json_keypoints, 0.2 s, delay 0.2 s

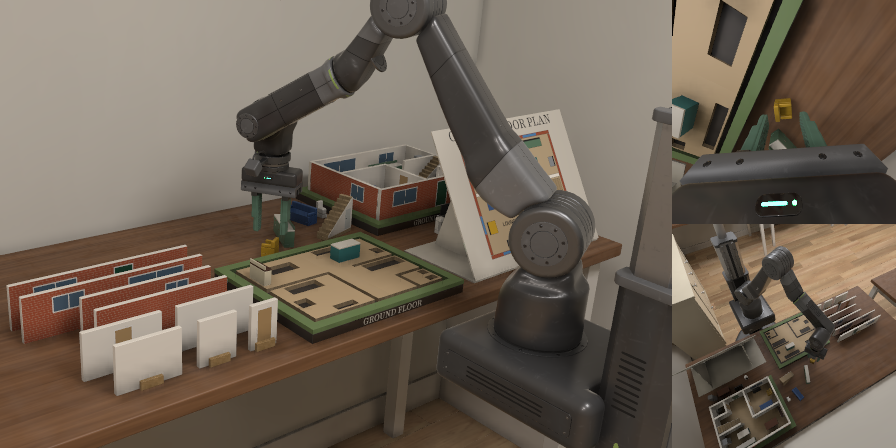R 597 161 862, 0 0 -100, 83 55 0, 44. Base. Camera -667 1121 1460, 70 -63 -35, -65 -76 6
{"arm": {"points": [596.1, 161.9, 981.9, 569.7, 143.6, 861.9, 623.4, 179.1, 861.9]}, "base": [0.0, 0.0, 0.000]}

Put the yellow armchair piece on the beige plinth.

{"arm": {"points": [593.7, 163.3, 951.7, 567.2, 144.9, 831.7, 620.9, 180.5, 831.7]}, "base": [0.1, 0.1, 0.000]}
